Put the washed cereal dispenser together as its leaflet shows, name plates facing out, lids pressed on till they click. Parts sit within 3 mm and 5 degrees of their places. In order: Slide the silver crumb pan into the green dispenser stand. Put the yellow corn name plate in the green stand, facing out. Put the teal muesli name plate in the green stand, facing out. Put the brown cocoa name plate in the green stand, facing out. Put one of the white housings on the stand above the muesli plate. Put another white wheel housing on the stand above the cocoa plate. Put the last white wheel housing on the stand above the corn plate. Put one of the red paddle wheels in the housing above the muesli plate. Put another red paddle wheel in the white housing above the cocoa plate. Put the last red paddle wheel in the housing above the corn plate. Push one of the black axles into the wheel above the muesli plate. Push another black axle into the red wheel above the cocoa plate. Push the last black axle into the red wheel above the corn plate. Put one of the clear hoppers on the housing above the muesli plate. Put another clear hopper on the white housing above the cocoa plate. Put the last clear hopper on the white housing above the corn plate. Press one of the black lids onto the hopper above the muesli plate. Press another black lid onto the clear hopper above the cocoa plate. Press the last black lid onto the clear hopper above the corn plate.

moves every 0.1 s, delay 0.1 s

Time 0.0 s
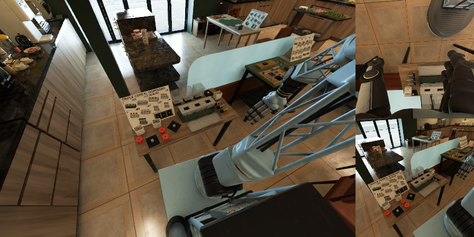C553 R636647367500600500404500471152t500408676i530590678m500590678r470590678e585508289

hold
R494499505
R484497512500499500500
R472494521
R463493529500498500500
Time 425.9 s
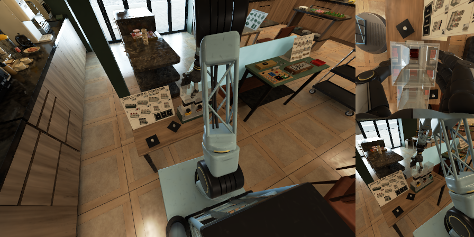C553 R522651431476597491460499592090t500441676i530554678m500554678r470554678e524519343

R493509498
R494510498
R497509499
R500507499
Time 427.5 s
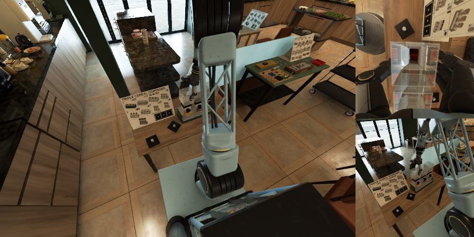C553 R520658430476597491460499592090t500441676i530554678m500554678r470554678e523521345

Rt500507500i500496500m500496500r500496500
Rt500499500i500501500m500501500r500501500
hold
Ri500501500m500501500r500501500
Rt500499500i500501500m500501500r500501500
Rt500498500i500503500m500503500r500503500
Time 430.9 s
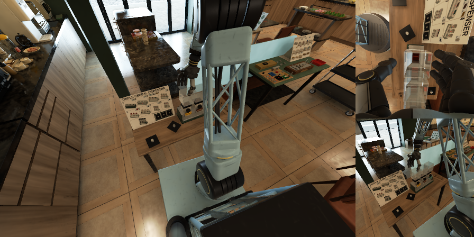C553 R514639422481598493459498591090t500441676i530555678m500554678r470554678e523512329

R476503471504498494500t500507500i500488500m500488500r500488500
R479505475503499495500t500508500i500488500m500488500r500488500
R484506482502499496500t500509500i500488500m500488500r500488500
R489507488t500510500i500489500m500490500r500495500
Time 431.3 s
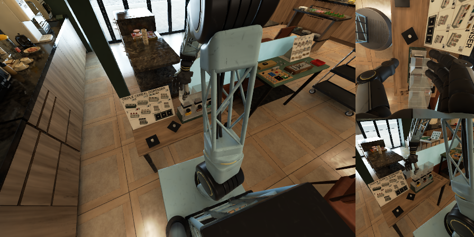C553 R505640412488599498457497590069t500448676i530541678m500540678r470540678e521507319

R491511489501499498500t500511500i500494500m500495500r500495500
R492522490t500512500i500495500m500496500r500496500
R492535490502500498500t500508500i500499500m500499500r500499500e486506509
R493546492t500505499i500495499m500495499r500496499
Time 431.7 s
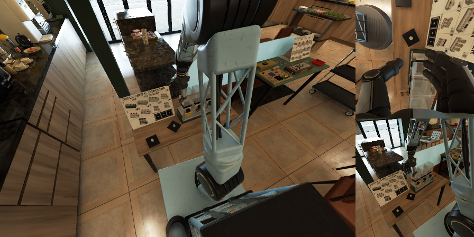C553 R501647408491600499456497590050t500460676i530533678m500533678r470533678e519507317

R492551492501499499500t500501500i500499500m500499500r500498500
R493554492501499499500t500504500
R494554492t500505499i500498500m500498500r500498500
R494554491502500499500t500513497i500494498m500495499r500494499
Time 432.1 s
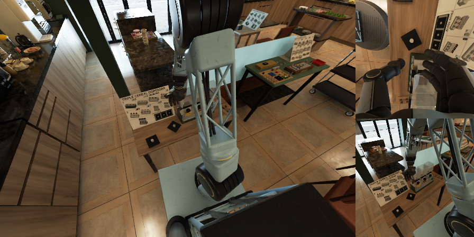C553 R498669404493600501455496589044t500464676i530531678m500531678r470531678e512513326

R494554492502500498500t500502500i500501500m500501500r500501500
R494554491r500502500
R493553492502499499500
R494552492
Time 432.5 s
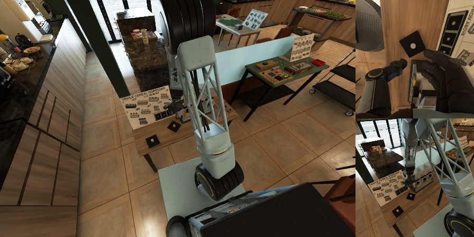C553 R496692401496600502455496589039t500468675i530531678m500530678r470531678e505522340

R494550492
R494543494501500499500
R496534495
R496522496501499500500
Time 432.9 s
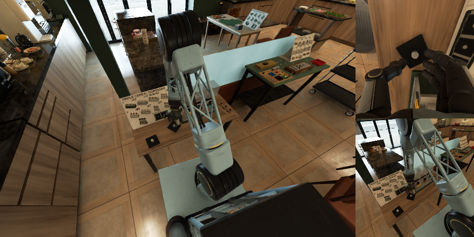C553 R493712398498600503455496589041t500467676i530531678m500531678r470532678e500534353

R499514497
R500506499501500500500
hold
hold
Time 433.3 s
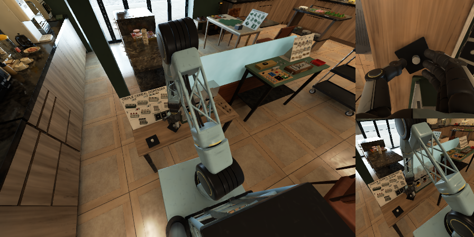C553 R492717397498600504454495589041t500467676i530531678m500531678r470532678e500539358

hold
hold
hold
hold
R501508502
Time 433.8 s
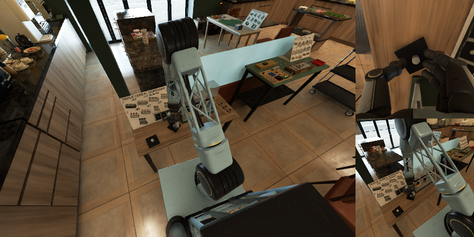C553 R492717397498600505454495589041t500467676i530531678m500531678r470532678e500539358

R501515503
R501516502
R500511501
R500505500
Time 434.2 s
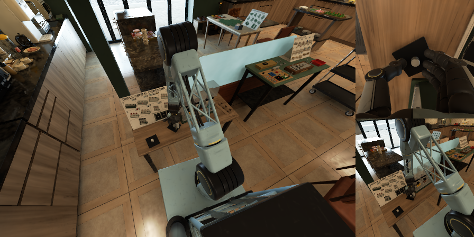C553 R493722398498600504454495589041t500467676i530531678m500531678r470532678e500542361

Rt500501500i500498500m500499500r500499500
Rt500504501i500494500m500495500r500495500
Rt500508501i500491500m500492500r500492500
Rt500511501i500489500m500489500r500490500
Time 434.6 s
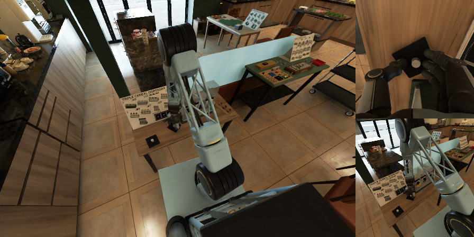C553 R493723398498600504454496589039t500468675i530530678m500530678r470530678e499543362

Rt500512500i500489500m500489500r500489500
Rt500508500i500494500m500501500r500495500
Rt500507499i500496500r500495500
Rt500505498i500498499m500495498r500499499
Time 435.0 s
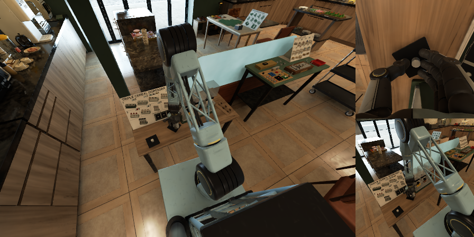C553 R493723398498600504454496589025t500476676i530518678m500524679r470519678e499543362

Rt500513495i500494497m500488497r500495498
Rt500520492i500490496m500484496r500491497
Rt500520491i500490496m500484496r500490497
R500500501
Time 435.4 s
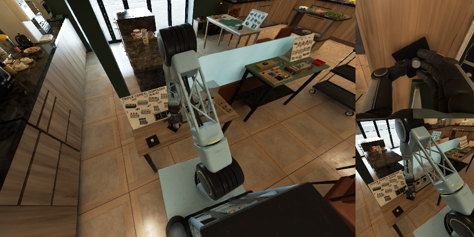C553 R493723398498600504454496589019t500482674i530512676m500524678r470514676e499543362

R500493501t500516493i500496499m500482495
R500486500t500514495i500499501m500483495r500499500
R500485499t500511496i500501501r500501501
R500489500t500509497i500502501m500484496r500502501
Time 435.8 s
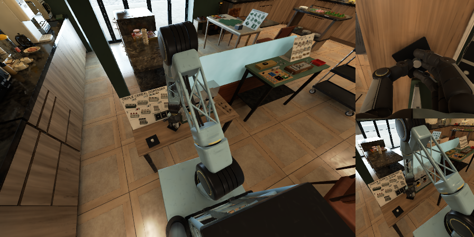C553 R493720398498600505454495589018t500485674i530505674m500526679r470507674e500541360

R500494500t500507497i500503501m500485496r500503501
Rt500505498i500503501m500486496r500503501
Rt500503498i500503501m500487496r500503501
Rt500503499i500503501m500488496r500503501
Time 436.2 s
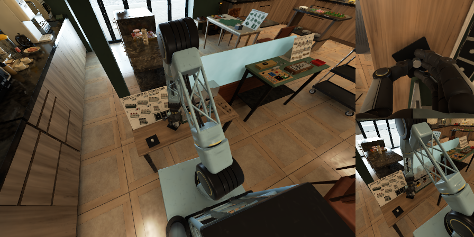C553 R493717398498600505454495589018t500484674i530508675m500525680r470510675e500539358

Ri500502501m500487496
Rt500506498
Ri500499500r500499500
Rt500507497i500499500r500499500
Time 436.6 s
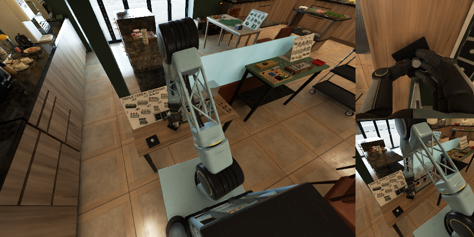C553 R493717398498600505454495589019t500482675i530510676m500524679r470512676e500539358

hold
hold
R502488501e498492490
R503474502500501500500e499482480
R504459502e501473469
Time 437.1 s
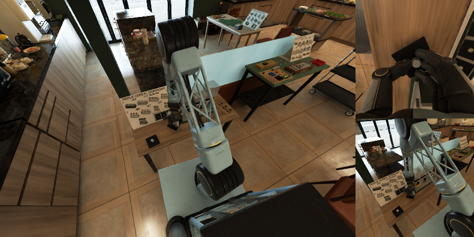C553 R493714398498600505454495589019t500482675i530510676m500524679r470512676e500538356

R505450503500501500500t500506498r500501500e503468462
R506445504500501500500e504467459
R506444504e506469458
R506444503500501499500e508472458
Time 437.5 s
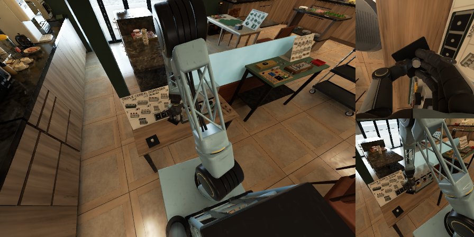C553 R495693399497600505456494589019t500482675i530510676m500524679r470512676e501525342

R506443503e511474459
R506443504499501499500e514476462
R506443504499502500500e516479464
R506444505
